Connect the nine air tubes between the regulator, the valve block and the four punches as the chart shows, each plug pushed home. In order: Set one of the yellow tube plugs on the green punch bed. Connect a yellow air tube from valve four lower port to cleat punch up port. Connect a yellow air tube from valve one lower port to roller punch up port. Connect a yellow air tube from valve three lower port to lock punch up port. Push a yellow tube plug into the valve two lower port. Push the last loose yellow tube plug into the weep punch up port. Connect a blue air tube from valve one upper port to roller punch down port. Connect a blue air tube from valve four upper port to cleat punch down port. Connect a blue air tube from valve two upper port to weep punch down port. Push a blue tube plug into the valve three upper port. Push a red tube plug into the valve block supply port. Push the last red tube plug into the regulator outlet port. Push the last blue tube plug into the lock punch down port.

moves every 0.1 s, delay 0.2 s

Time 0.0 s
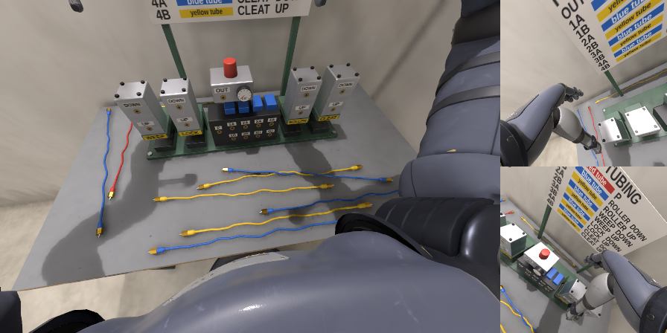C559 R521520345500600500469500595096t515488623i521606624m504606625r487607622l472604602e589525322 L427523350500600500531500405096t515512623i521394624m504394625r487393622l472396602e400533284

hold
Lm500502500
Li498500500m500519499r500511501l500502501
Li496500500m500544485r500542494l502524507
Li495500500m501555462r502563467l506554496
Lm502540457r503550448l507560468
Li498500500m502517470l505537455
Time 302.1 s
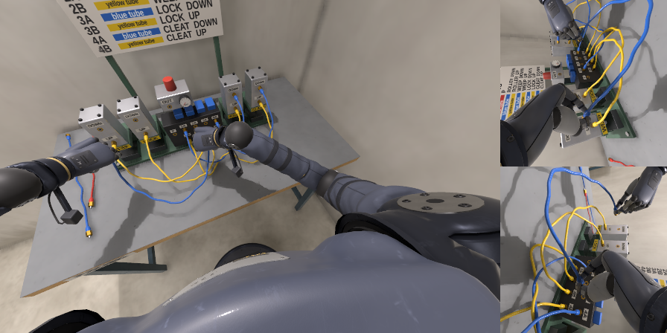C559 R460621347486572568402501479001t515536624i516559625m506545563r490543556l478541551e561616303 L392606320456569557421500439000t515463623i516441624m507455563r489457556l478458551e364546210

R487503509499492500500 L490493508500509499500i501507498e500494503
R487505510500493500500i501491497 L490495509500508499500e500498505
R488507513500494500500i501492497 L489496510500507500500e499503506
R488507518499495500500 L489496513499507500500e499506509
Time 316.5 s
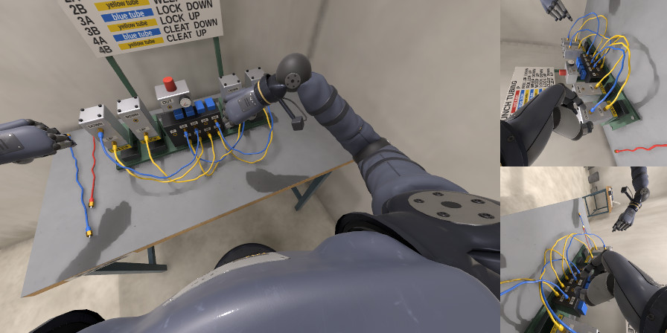C559 R490593343471583548415501448012t515528624i515566625m507544575r490540566l479539560e585594315 L380585311462574556417500444015t515474624i515433625m506457574r490460566l479461560e367552194

R528491493498498499500 L499496482502497501500
R523492493498498499500 L499496485501497501500
R518494494498499499500 L499497490e505510491
R511496497e507497496 L499499495500499500500
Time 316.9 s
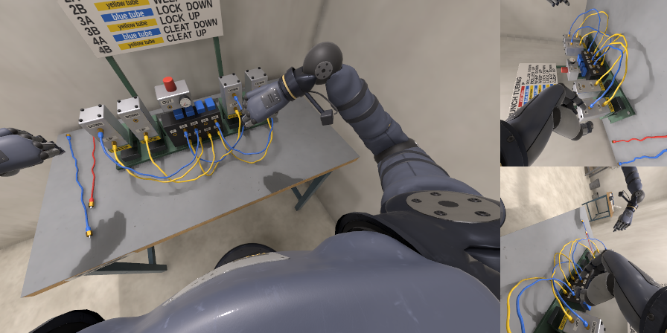C559 R503589339472586543416500445012t515528624i515566625m507544575r490540566l479539560e597589311 L379583303458572556421500439015t515474624i515433625m506457574r490460566l479461560e370557186

R504499499499500499500
L500501500500499500500
hold
hold
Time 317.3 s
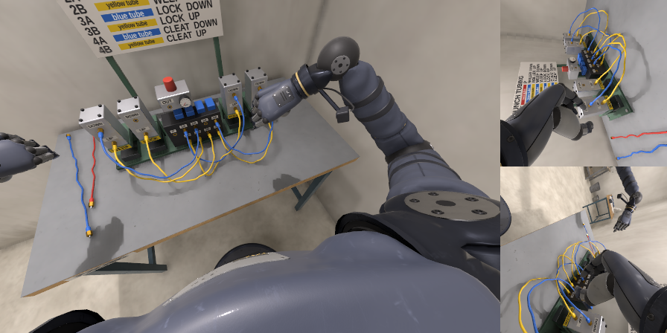C559 R509587338472587542417500444012t515528624i515566625m507544575r490540566l479539560e600588309 L379582300456571555422500437015t515474624i515433625m506457574r490460566l479461560e371561183

hold
B500500502
B500500509
B500500519
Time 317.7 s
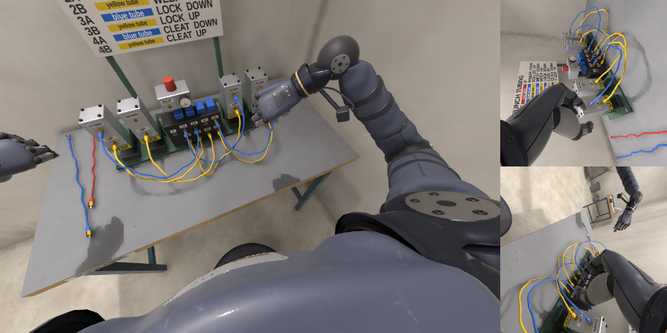C559 R509587338472587541417500444012t515528624i515566625m507544575r490540566l479539560e600588309 L379582300456571555422500437015t515474624i515433625m506457574r490460566l479461560e371561183

B500500528
L499500498 B500500536
R499500500 L499500498 B500500544
R499500500 B500500552
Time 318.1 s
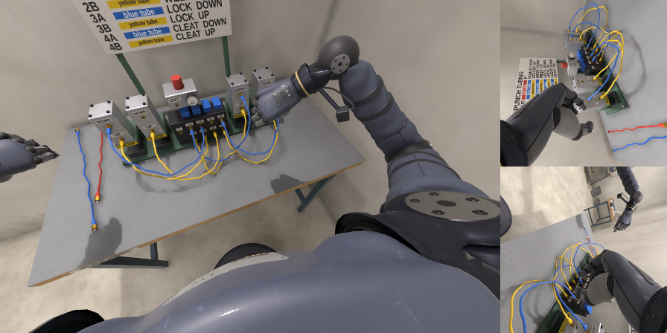C559 R509587338472587541417500444012t515528624i515566625m507544575r490540566l479539560e599588310 L379582300456571555422500437015t515474624i515433625m506457574r490460566l479461560e372561181

B500500558
L499500499 B500500564
R499499500 B500500569
B500500574
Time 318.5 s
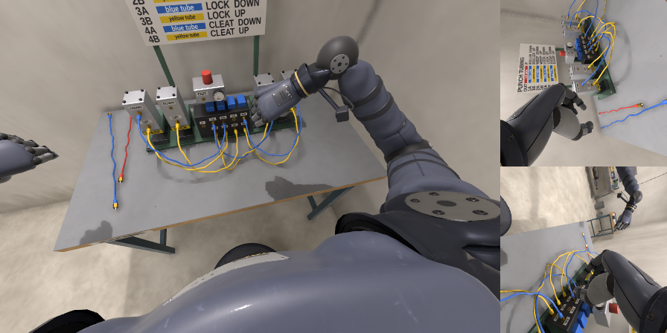C559 R508587338472587541417500444012t515528624i515566625m507544575r490540566l479539560e598588312 L379582300456571555422500437015t515474624i515433625m506457574r490460566l479461560e372561180

B500500577
R500500499 B500500579
B500500581
B500500581
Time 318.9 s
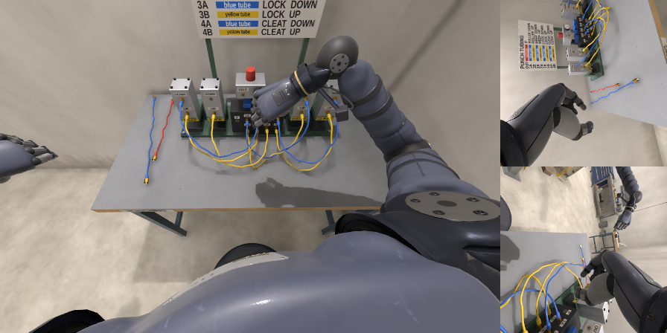C559 R508587338472587541417500444012t515528624i515566625m507544575r490540566l479539560e600588310 L379582300456571555422500437015t515474624i515433625m506457574r490460566l479461560e372561183

B500500581
B500500579
B500500576
B500500572
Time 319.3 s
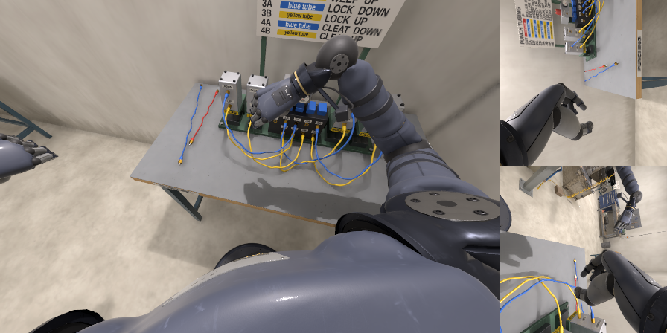C559 R508587338473587541417500444012t515528624i515566625m507544575r490540566l479539560e597588313 L379582300456571555422500437015t515474624i515433625m506457574r490460566l479461560e373561179

B500500567
B500500561
B500500555
B500500548
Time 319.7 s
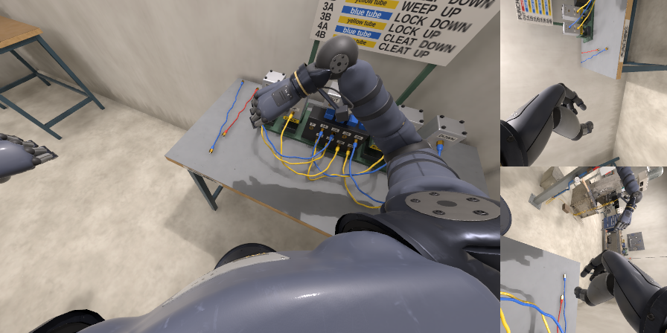C559 R508587338473587541417500444012t515528624i515566625m507544575r490540566l479539560e600588310 L379582300456571555422500437015t515474624i515433625m506457574r490460566l479461560e372561183

R501500500 B500500541
L501500501 B500500532
B500500523
B500500514
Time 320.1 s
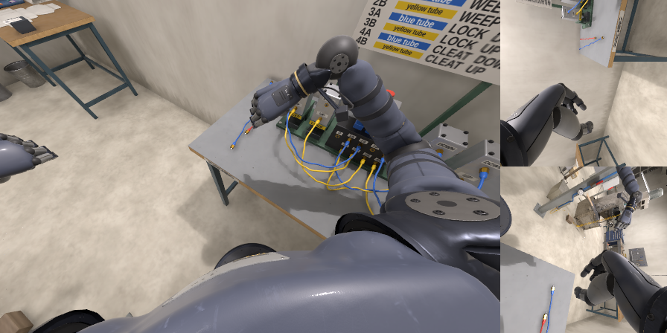C559 R508587338473587541417500444012t515528624i515566625m507544575r490540566l479539560e600588310 L379582300456571555422500437015t515474624i515433625m506457574r490460566l479461560e372561183

R502500500 L501499501 B501500506
B510500501
L501500501 B524500500
B537500500
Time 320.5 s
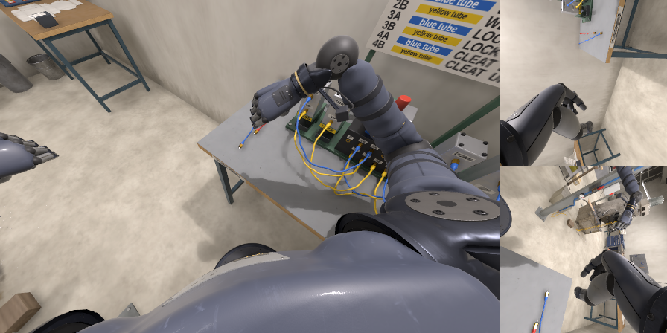C559 R508587338473587541417500444012t515528624i515566625m507544575r490540566l479539560e600588310 L379582300456571555422500437015t515474624i515433625m506457574r490460566l479461560e372561183

B540500500
B532500500
B517500500
hold
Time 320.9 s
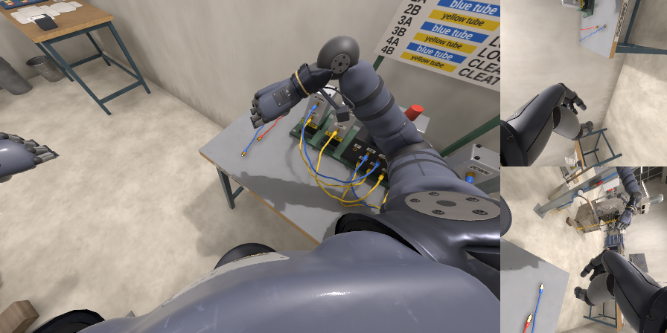C559 R509587337472587541417500444012t515528624i515566625m507544575r490540566l479539560e601588309 L379582300456571555422500437015t515474624i515433625m506457574r490460566l479461560e372561183

hold
B501500500
B503500500
B504500500
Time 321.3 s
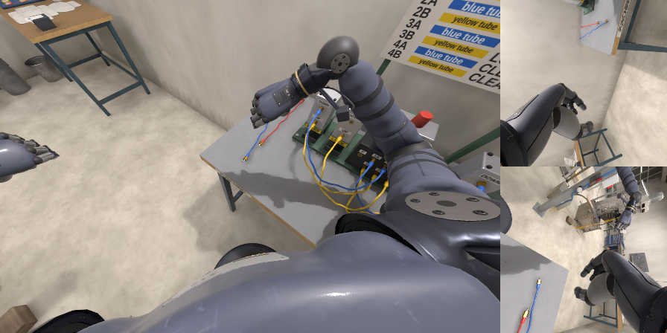C558 R508587338472587541417500444012t515528624i515566625m507544575r490540566l479539560e600588310 L379582300456571555422500437015t515474624i515433625m506457574r490460566l479461560e371561184

B505500500
B506500500
B506500500
B507500500
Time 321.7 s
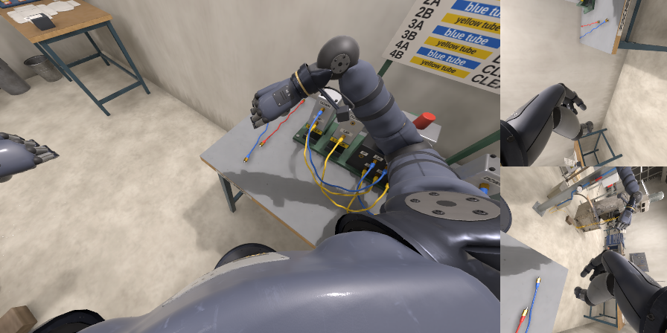C559 R509587337473587541417500444012t515528624i515566625m507544575r490540566l479539560e601588308 L379583300456571555422500437015t515474624i515433625m506457574r490460566l479461560e372561182

B508500500
B508500500
B509500500
B510500500
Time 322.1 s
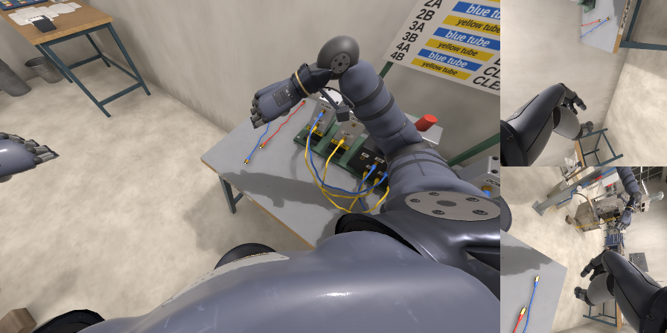C559 R509587338472587541417500444012t515528624i515566625m507544575r490540566l479539560e600588310 L379582300456571555422500437015t515474624i515433625m506457574r490460566l479461560e371561183

B510500500
B510500500
B510500500
B510500500
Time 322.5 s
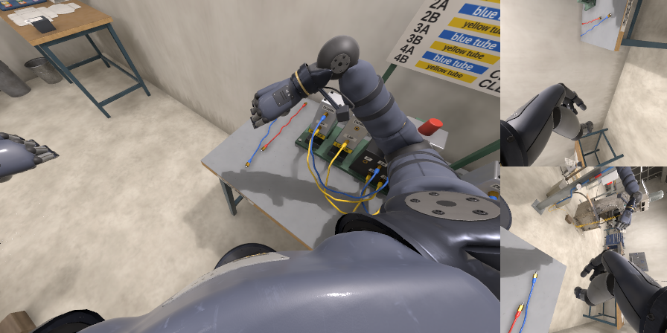C559 R509587338472587541417500444012t515528624i515566625m507544575r490540566l479539560e600588310 L379582300456571555422500437015t515474624i515433625m506457574r490460566l479461560e371561183

B511500500
B511500500
B510500500
B510500500
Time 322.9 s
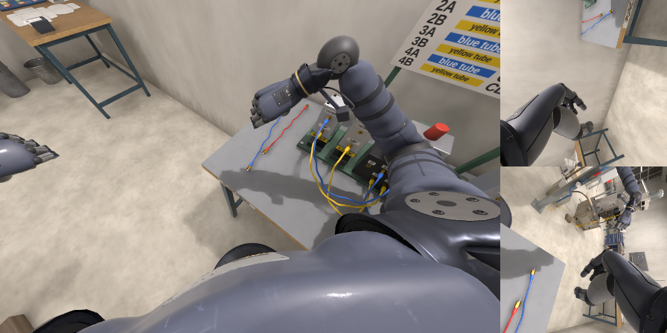C559 R509587338472587541417500444012t515528624i515566625m507544575r490540566l479539560e600588310 L379582300456571555422500437015t515474624i515433625m506457574r490460566l479461560e371561183

B511500500
B510500500
B509500500
R500500500 B509500501
